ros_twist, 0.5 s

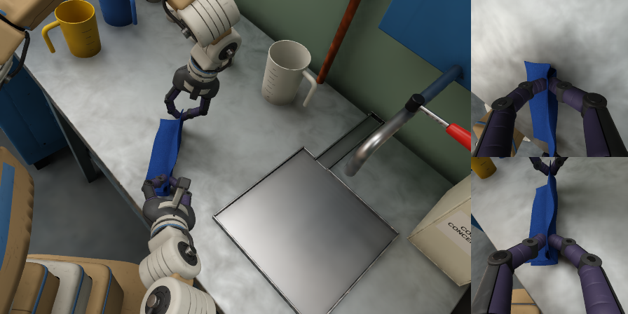R 324 242 844, -16 85 -51, 94 -2 -33, 0, tips 0 -11 147, 0 5 148. L 328 412 846, -26 1 -96, 96 -1 -26, 0, tips 0 5 145, 0 -9 146. Camera 402 -98 1490, 7 54 -84, 99 5 12

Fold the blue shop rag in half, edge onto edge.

right_twist: {linear: {x: 0.051, y: 0.000, z: -0.032}, angular: {x: 0.01, y: 0.02, z: 0.00}}
right_gripper: {position: 0.000}
right_thumb: {thumb_x: 0.000, thumb_y: 0.000, thumb_z: 0.000}
right_index: {index_x: 0.000, index_y: 0.000, index_z: 0.000}
left_twist: {linear: {x: 0.049, y: -0.001, z: -0.033}, angular: {x: 0.00, y: 0.01, z: 0.00}}
left_gripper: {position: 0.000}
left_thumb: {thumb_x: 0.000, thumb_y: 0.000, thumb_z: 0.000}
left_index: {index_x: 0.000, index_y: 0.000, index_z: 0.000}
